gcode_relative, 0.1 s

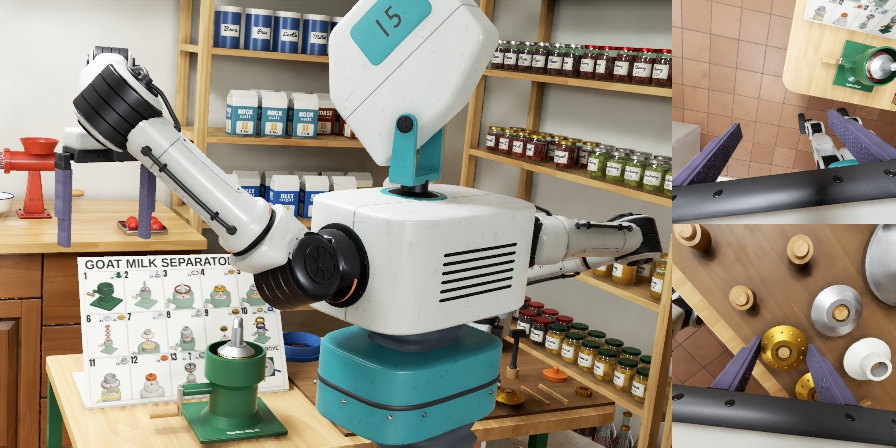R 241 -451 833, 0 0 -100, 44 -90 0, 67. L 426 310 1208, 0 0 -100, 0 -100 0, 128. Base. Camera -799 1010 1530, 70 -69 -20, -69 -72 8

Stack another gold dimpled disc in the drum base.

T1 G91 G1 X2.2 Y2.1 Z12.8 A0.0 B0.0 C0.0 S61.1
